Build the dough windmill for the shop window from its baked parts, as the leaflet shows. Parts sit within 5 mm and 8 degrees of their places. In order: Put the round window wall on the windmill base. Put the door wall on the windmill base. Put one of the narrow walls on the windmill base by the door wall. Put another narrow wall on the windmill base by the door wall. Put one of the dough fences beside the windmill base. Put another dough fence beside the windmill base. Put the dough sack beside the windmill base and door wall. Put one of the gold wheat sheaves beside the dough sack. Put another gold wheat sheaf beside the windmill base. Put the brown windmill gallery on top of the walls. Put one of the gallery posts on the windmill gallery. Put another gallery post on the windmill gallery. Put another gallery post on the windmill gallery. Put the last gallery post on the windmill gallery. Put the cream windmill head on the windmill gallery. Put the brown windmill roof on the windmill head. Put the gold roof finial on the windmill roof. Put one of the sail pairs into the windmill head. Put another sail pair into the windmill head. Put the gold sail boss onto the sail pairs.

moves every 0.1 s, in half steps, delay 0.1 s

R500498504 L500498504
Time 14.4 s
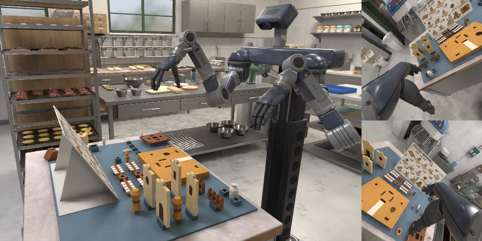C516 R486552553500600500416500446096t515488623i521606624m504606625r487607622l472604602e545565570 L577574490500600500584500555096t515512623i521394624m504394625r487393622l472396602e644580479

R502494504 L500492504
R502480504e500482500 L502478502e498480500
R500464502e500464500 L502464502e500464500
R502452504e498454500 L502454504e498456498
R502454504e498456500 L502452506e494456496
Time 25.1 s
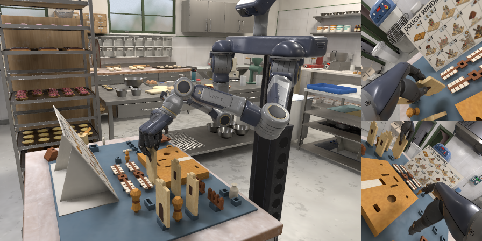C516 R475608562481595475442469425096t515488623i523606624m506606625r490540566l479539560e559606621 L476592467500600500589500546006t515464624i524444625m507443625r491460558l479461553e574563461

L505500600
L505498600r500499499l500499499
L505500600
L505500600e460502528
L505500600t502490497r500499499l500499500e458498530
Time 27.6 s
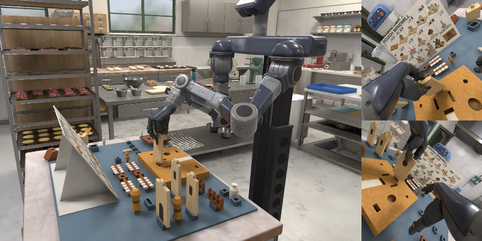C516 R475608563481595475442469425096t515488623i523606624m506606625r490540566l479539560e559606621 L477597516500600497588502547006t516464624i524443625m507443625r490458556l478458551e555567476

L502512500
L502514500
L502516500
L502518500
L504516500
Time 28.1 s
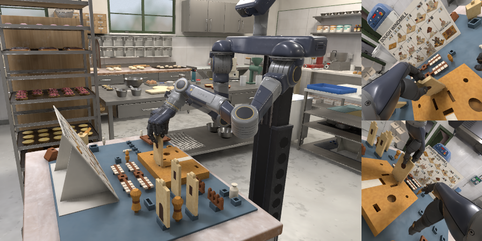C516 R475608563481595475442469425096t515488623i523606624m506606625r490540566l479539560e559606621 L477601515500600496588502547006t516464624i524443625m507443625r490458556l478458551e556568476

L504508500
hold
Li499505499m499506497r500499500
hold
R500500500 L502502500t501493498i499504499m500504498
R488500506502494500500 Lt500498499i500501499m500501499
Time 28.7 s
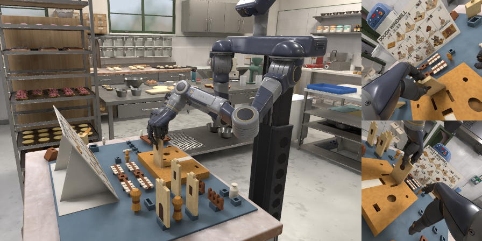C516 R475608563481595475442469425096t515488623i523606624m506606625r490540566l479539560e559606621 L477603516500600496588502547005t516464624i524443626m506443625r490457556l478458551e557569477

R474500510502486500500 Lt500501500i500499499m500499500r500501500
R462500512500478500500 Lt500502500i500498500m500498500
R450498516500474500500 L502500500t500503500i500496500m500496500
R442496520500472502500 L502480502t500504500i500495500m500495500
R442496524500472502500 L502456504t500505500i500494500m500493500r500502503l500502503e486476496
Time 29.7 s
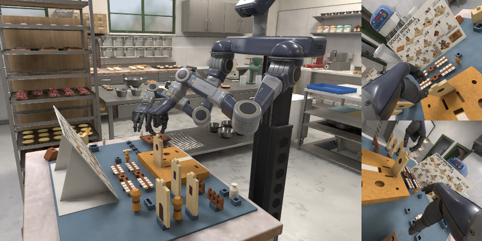C516 R454608570491595470472469409096t515488623i523606624m506606625r490540566l479539560e529595584 L478589507500600496588502547021t515471624i524435625m506435625r490460562l478460555e557564472

L517482394r500500502l501501504e556494456
L515484396r500500502e552496464
L515488398r500500502e548496470
R502500502 L515492398502502500500e546496474
L515496396e546498478
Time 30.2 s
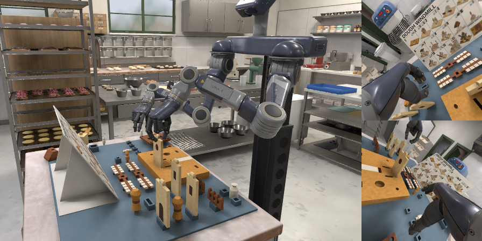C516 R455608569491595470472469409096t515488623i523606624m506606625r490540566l479539560e528595584 L482585478500600498588501547022t515472624i523434625m506435625r490460566l479461560e571562461

L517502396e540498482
L517506396e536500486
L515512398e530500490
L515514400502500500500e524498492
L515516402e518496492
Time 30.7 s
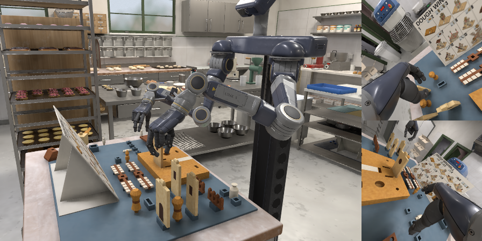C516 R455608569491595470472469409096t515488623i523606624m506606625r490540566l479539560e529595584 L485587449500600499589500546022t515472624i523434625m506435625r490460566l479461560e582562457

L512514406e512494494
L512512420500500502500e506494496
L510508440
L506504466
L502500488
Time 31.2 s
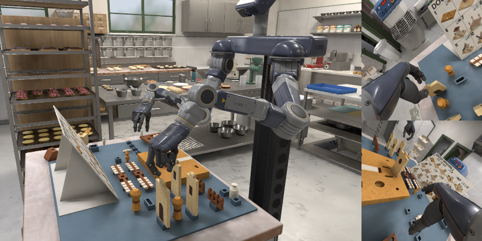C516 R455608569491595470472469409096t515488623i523606624m506606625r490540566l479539560e529595584 L488590427500600500589500546022t515472624i523434625m506435625r490460566l479461560e586561455

hold
hold
hold
hold
L502498504
L502498506
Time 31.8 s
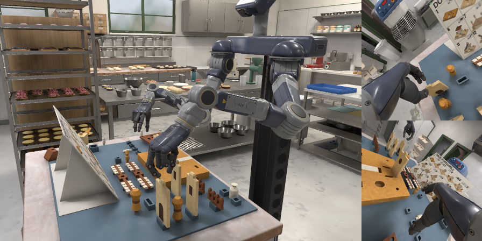C516 R455608569491595470472469409096t515488623i523606624m506606625r490540566l479539560e529595584 L488590426500600500589500546022t515472624i523434625m506435625r490460566l479461560e585560455

hold
hold
L500520502
L498544502
L498554502
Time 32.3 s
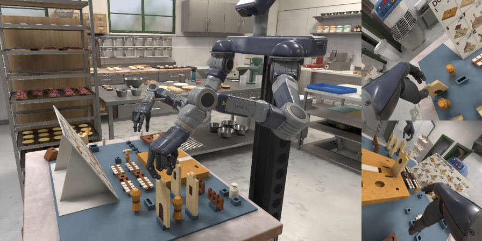C516 R455608569491595470472469409096t515488623i523606624m506606625r490540566l479539560e529595584 L488594427500600500589500546022t515472624i523434625m506435625r490460566l479461560e586561455

L500550502
L502542504
L502530504
L502514502500500500500
hold
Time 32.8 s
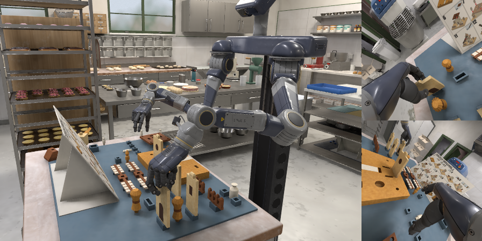C516 R455608569491595470472469409096t515488623i523606624m506606625r490540566l479539560e529595584 L488605427500600500589500546022t515472624i523434625m506435625r490460566l479461560e586567458

hold
Lt500497500i500504500m500504500
Lt500496500i500505500m500505500
Li500505500m500505500
Lt499497500i500505500m500505500
Lt499497500i500505500m500505500
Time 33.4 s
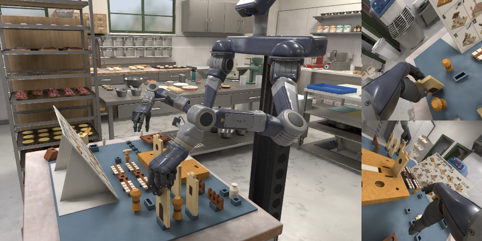C516 R455608569491595470472469409096t515488623i523606624m506606625r490540566l479539560e529595584 L488605427500600500589500546014t516468624i523439625m506439625r490460566l479461560e586568458

Lt500497500i500505500m500505500
Lt500496500i500506500m500505500
Lt500501500i500506500m500500499
Lt501496499i500502499m500502499
Lt501490497i499502498m500503498r500499498l500499498
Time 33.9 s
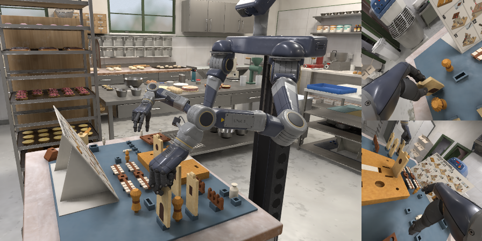C516 R455608569491595470472469409096t515488623i523606624m506606625r490540566l479539560e529595584 L488605427500600500589500546007t515467625i524445626m506445626r490460566l479461560e586567458

Lt501487496i499502498m500505498r500500497l501500497
Lt501489497i499504498l501500497
L502494502i499506498r500500497l501500497
L502476504m499505498r500500497e498484492
L502454504r500500497l500500498
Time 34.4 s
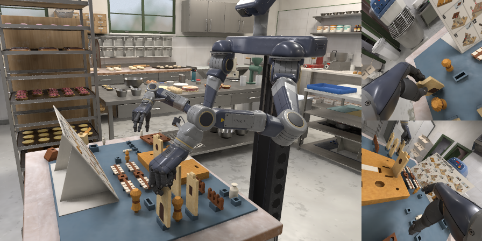C516 R455608569491595470472469409096t515488623i523606624m506606625r490540566l479539560e529595584 L488605427500600500589500546006t515466624i524444625m507445625r490460562l479461556e586567458

L502440506i499505498r500500497l500500498
L502436514
L502432536r499499497l500499498
L504430562
L506430578e496476490
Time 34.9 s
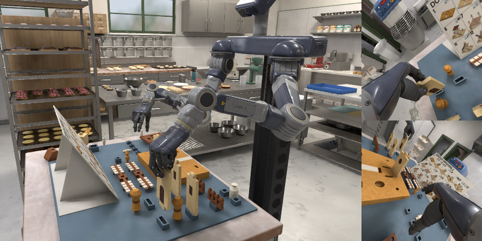C516 R455608569491595470472469409096t515488623i523606624m506606625r490540566l479539560e529595584 L488591430500600500589500546006t515466624i524445625m506445625r490460558l479460553e586562456

L506432586m500506498r500499499l500499499
L508432588
L506434590
L506434590r500498499l500499499
L506436590e464464500
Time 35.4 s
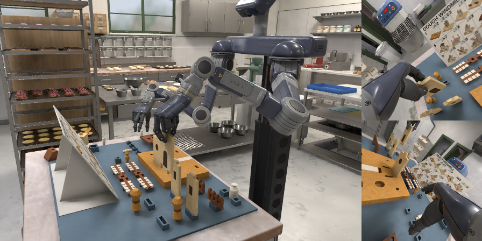C516 R455608569491595470472469409096t515488623i523606624m506606625r490540566l479539560e529595584 L489572453500600500589501546005t515466624i524445625m507445626r490459557l478459552e583556454

L506446594e460466504
L505462600e460474508
L505490602
L507516602
L508540596
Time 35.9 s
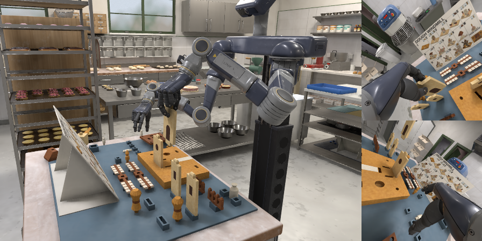C516 R455608569491595470472469409096t515488623i523606624m506606625r490540566l479539560e529595584 L491561479500600500589500546005t515466624i524445625m507445626r490457556l478458551e573549456

L506558590
L506564588e472530526
L508564586e472528528
L508562586e472532532
L506562586e468530538
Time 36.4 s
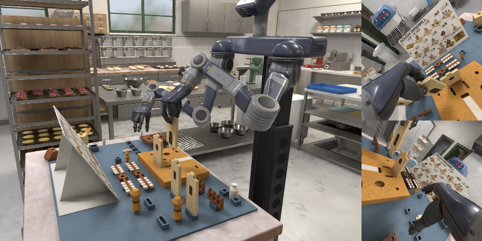C516 R455608569491595470472469409096t515488623i523606624m506606625r490540566l479539560e528595584 L492577503500600500589500546005t515466624i524445625m507445626r490457556l478458551e565557463

L506562582e470528538
L506558574
L506550550i499504499m499506497
L506542526
L504526510
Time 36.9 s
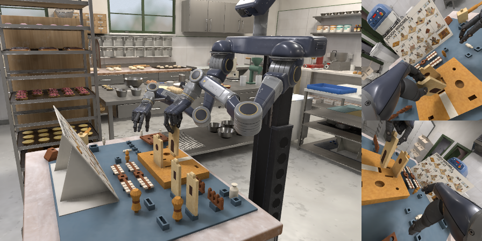C516 R454608570491595470472469409096t515488623i523606624m506606625r490540566l479539560e529595584 L493593523500600500589500546005t515466624i524445625m507445626r490457556l478458551e558565472

hold
L502498500
hold
hold
hold
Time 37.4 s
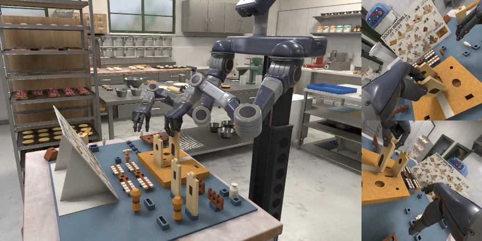C516 R455608569491595470472469409096t515488623i523606624m506606625r490540566l479539560e529595584 L493597525500600500589500546005t515466624i524445626m507445626r490457556l478458551e558567473

hold
L504498498
hold
hold
L502498500
hold
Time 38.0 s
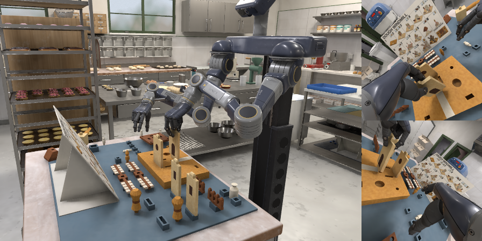C516 R455608569491595470472469409096t515488623i523606624m506606625r490540566l479539560e529595584 L494596524500600500589500546005t515466624i524445626m507445626r490457556l478458551e559567473

L500498500498500500500
L498500500496502500500
L498500498494504500500
L498500498494504500500
L498504500
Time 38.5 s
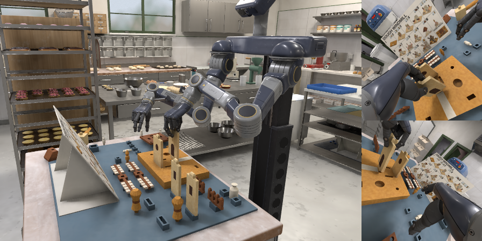C516 R455608569491595470472469409096t515488623i523606624m506606625r490540566l479539560e529595584 L493597524500600497589501545005t515466624i524445626m507445626r490457556l478458551e558566473

L500510502
L502514502
L504514500m499507496e504500496
L504516500
L502516500
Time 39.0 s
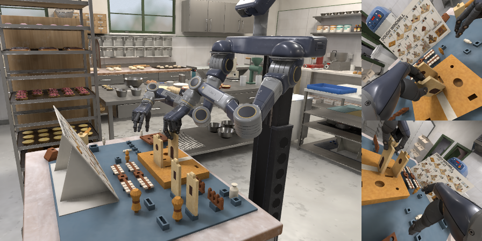C516 R455608570491595470472469409096t515488623i523606624m506606625r490540566l479539560e529595584 L492600524500600496590501544005t515466624i524445626m506445625r490457556l478458551e558567473

L502514500
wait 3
L502500500t500495498i499502499m500503498
Lt500499500i500501500m500501500
Lt500501500i500498500m500499500
Lt500503500i500497500m500497500
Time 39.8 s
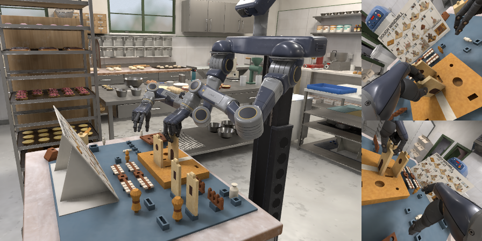C516 R455608570491595470472469409096t515488623i523606624m506606625r490540566l479539560e529595584 L492603524500600496590502544006t515467624i524444626m506445625r490457556l478458551e559568473

Lt500504500i500496500m500496500
Lt500507500i500491500m500491500r500501502l500501501
Lt500503500m500492500r500503503l501503503
Li500495500r500501505l500501504
Lr500501504l500501503
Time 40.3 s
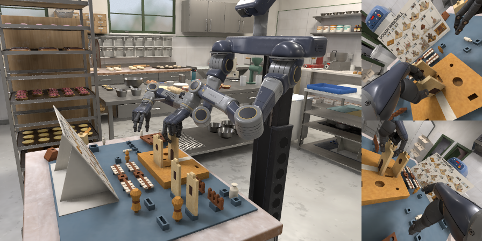C516 R455608569491595470472469409096t515488623i523606624m506606625r490540566l479539560e529595584 L492603524500600496590501544021t515473625i524436626m506437625r490458558l478459552e559568473

Ll501501505
Lr500500502
Lr500500502l501500504
L502486502r500500502l500500502
L502464502r500500502
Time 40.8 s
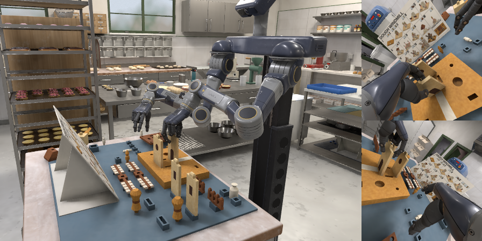C516 R455608569491595470472469409096t515488623i523606624m506606625r490540566l479539560e529595584 L492603524500600496590501544022t515472624i524434626m506435625r490459563l479461558e559568473

L502446496r500500502
L504436486
L506444462r500501501e508472476
L508460428e538478456
L512472406502498500500r500500501e558490450
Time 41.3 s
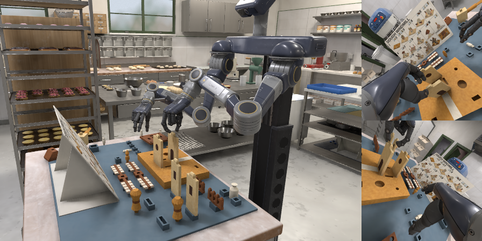C516 R454608570491595470472469409096t515488623i523606624m506606625r490540566l479539560e529595584 L493590520500600496590502544022t515472624i524434626m506435625r490459565l479461560e558562470

L513478400e566498454
L513486400502498500500e568500460
L511492402502498500500e566502468
L511502402e568506474
L511510402502498500500e566510480
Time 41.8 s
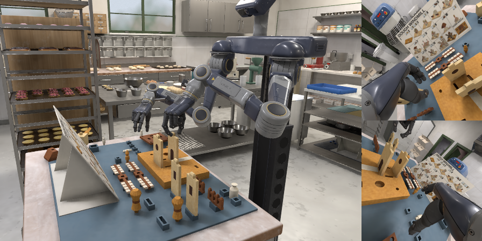C516 R455608569491595470472469409096t515488623i523606624m506606625r490540566l479539560e529595584 L495585493500600498589501545022t515472624i524434626m506435625r490460566l479461560e576561459

L512516406e560512486
L510520410502498502500e552512492
L508518422e542508496
L508514440
R502500502 L506508464
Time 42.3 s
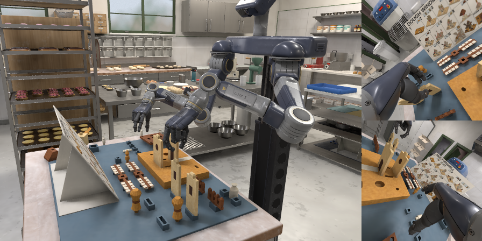C516 R455608569491595470472469409096t515488623i523606624m506606625r490540566l479539560e528595584 L497589468500600500589500546022t515472624i524434626m506435625r490460566l479461560e591564455

L502504486
hold
hold
L502498504
hold
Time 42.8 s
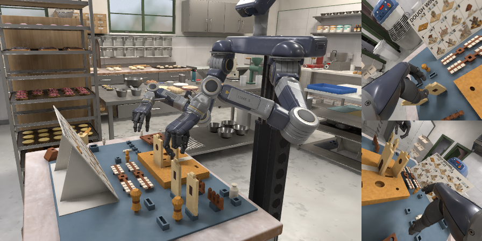C516 R455608569491595470472469409096t515488623i523606624m506606625r490540566l479539560e529595584 L498591462500600500589500546022t515472624i524434626m506435625r490460566l479461560e594565455

hold
L502498504
hold
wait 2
L500518502
L498540502502498500500
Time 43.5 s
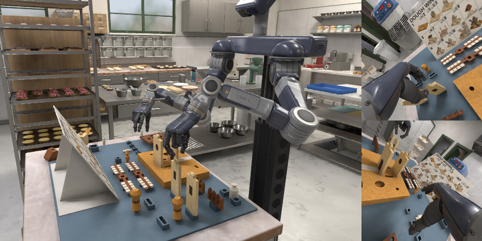C516 R455608569491595470472469409096t515488623i523606624m506606625r490540566l479539560e529595584 L498591463500600500589500546022t515472624i524434626m506435625r490460566l479461560e594565455

L500548500
L502546502500500500500
L502538502e506512506
L502526502
L502512502
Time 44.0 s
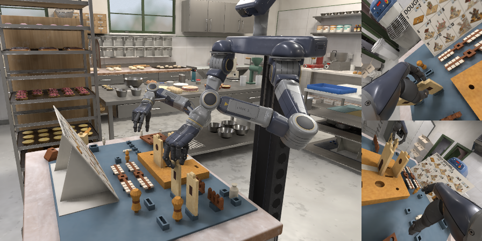C516 R455608569491595470472469409096t515488623i523606624m506606625r490540566l479539560e529595584 L497602463500600501588500547022t515472624i524434626m506435625r490460566l479461560e596570458

L502504502
hold
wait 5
L500498500
hold
L502498502
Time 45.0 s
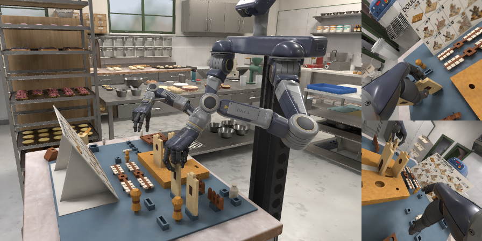C516 R455608569491595470472469409096t515488623i523606624m506606625r490540566l479539560e529595584 L497604463500600500588500547022t515472624i524434626m506435625r490460566l479461560e596571458

hold
Lt500495500i500506500m500505500
hold
Lt500495500i500507500m500505500
Lt500495500i500507500m500505500
Lt500496500i500507500m500505500
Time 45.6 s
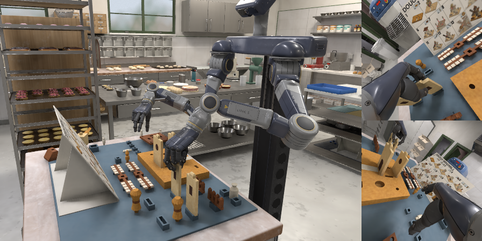C516 R455608569491595470472469409096t515488623i523606624m506606625r490540566l479539560e529595584 L497604463500600500588500547012t515468624i524440626m506440625r490460566l479461560e596571458

Lt500495500i500507499m500505500
Lt500500499i499501499m500505500
Lt500496499i499504499m500501500
Lt501490497i499506498m500502498r500500498l500500499
Lt501486496i499507498m500503497r500500497l501500497
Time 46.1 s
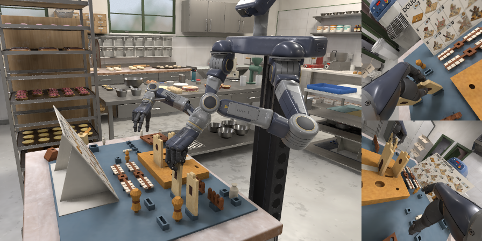C516 R455608569491595470472469409096t515488623i523606624m506606625r490540566l479539560e529595584 L497604463500600500588500547007t515467625i524445626m506444626r490460566l479461559e596571458

hold
Lr500500497l501499497
L502488502m499504498r500500497l501500497
L502468502l500500498
L500448502r500500497l500500498
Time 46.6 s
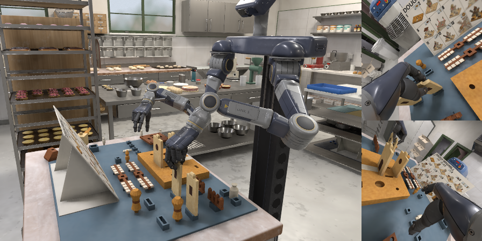C516 R455608569491595470472469409096t515488623i523606624m506606625r490540566l479539560e529595584 L497602463500600500588500547005t515466625i525445626m506444625r491460561l480461555e596571458

L496440502
L478442504500506500500r499500497l500499498
L448446504500512500500e444452488
L424450506500518500500
L412452512498522500500i498507497r500499499l500499499
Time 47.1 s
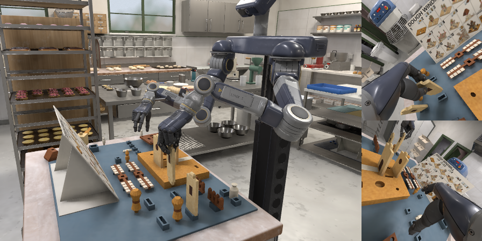C516 R455608569491595470472469409096t515488623i523606624m506606625r490540566l479539560e529595584 L489588463500600501591500542005t515465624i525446626m506444625r490460558l479460552e588562455

L418460534498524500500
L432466562500524502500
L456474584500524502500t502488497r500499499l500499499e446476518
L477482598500524500500
L489486604500522502500
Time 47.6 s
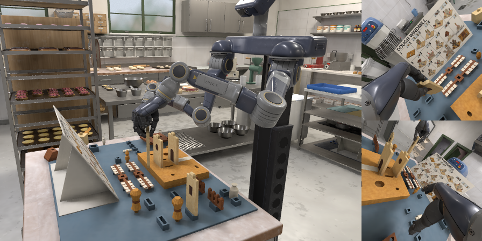C516 R455608569491595470472469409096t515488623i523606624m506606625r490540566l479539560e529595584 L471579477501600500598499520005t514465625i524446626m506444625r490458557l478458551e569552458

L491490604500522502500t503488496i498507498r500498499
L491490604500522500500
L489490604500522500500e456488528
L489488604500522500500e458484528
L491488604500522500500e456488534
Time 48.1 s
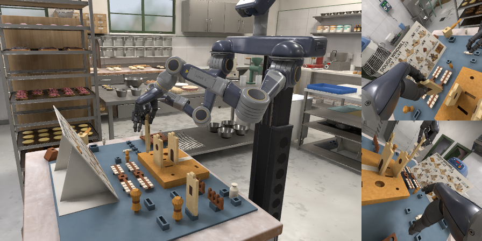C516 R455608569491595470472469409096t515488623i523606624m506606625r490540566l479539560e529595584 L468576506500600500600500499005t515465624i524445626m506444625r490457556l478458551e558551465

L493488604502522500500e456490538
L493490604502520500500
L491490604500520502500
L491490604500522502500
L502500594500524500500e468494542
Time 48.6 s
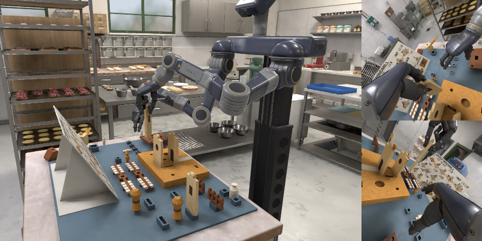C516 R455608569491595470472469409096t515488623i523606624m506606625r490540566l479539560e529595584 L465574535500600500598500479005t515465624i524445626m506444625r490457556l478458551e546548476

L516518576500528500500e484506526
L532538534500526500500e510526496
L548554480502520500500
L552558442502512502500
L550554432502510502500
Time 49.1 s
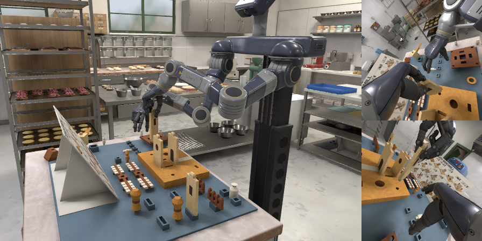C516 R454608570491595470472469409096t515488623i523606624m506606625r490540566l479539560e529595584 L472583544500600500591500458005t515465624i524445626m506444625r490457556l478458551e545552479

L540550448500508500500
L526546470
L512534488e520514490
L504514498
hold
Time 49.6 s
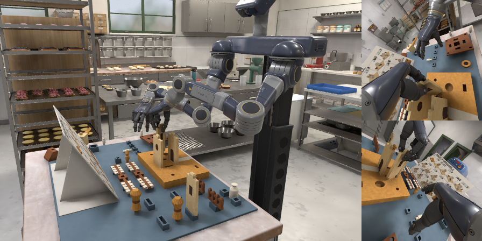C516 R455608569491595470472469409096t515488623i523606624m506606625r490540566l479539560e529595584 L479595534500600500589500454005t515465624i524445626m506444625r490457556l478458551e558563470

hold
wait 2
L502498500
hold
hold
L504500494502496500500
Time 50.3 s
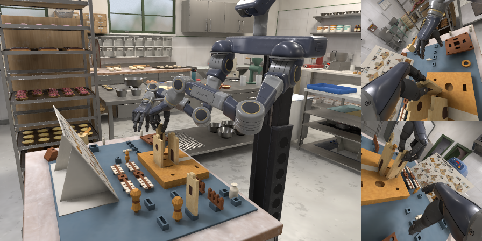C516 R455608569491595470472469409096t515488623i523606624m506606625r490540566l479539560e529595584 L479595533500600500589500454005t515465624i524445626m506444625r490457556l478458551e558563470

L504500486506492500500
L510498476506492500500
L514498470
L514500472500508500500
L512500480500520500500
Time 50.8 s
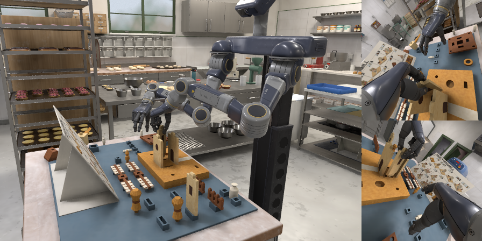C516 R455608569491595470472469409096t515488623i523606624m506606625r490540566l479539560e529595584 L481595528500600503591501458005t515465624i524445626m506444625r490457556l478458551e563565468

L506498492500530500500
L502498502500534500500
L500498508500536500500
L500500506500538500500
L500500506500538500500
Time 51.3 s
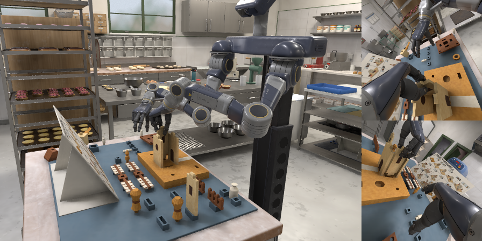C516 R455608569491595470472469409096t515488623i523606624m506606625r490540566l479539560e529595584 L481595527501600503574501433005t515465624i524445626m506444625r490457556l478458551e563564467

L500498506500536500500e480488508
L500498504500532500500t501489497i498508497
L502500504500526500500
L502500502500514500500
L502498502
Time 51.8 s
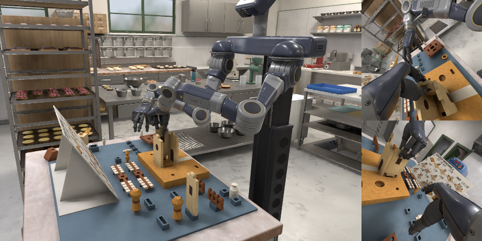C516 R455608569491595470472469409096t515488623i523606624m506606625r490540566l479539560e529595584 L481596528502600503551501414005t515465625i524446626m506444625r490457556l478458551e559562470

hold
hold
L504500500
L506502502498500500500
L504506502
L504510502
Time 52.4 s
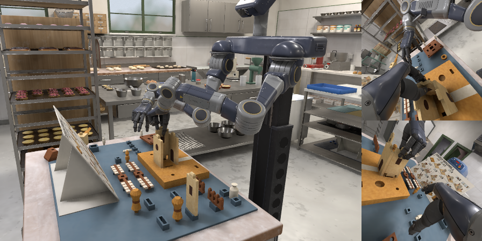C516 R455608569491595470472469409096t515488623i523606624m506606625r490540566l479539560e529595584 L481596528502600502551501414005t514465625i524446626m506444625r490457556l478458551e559562470

L504514500
L502514500
L502516500
L502516502
hold
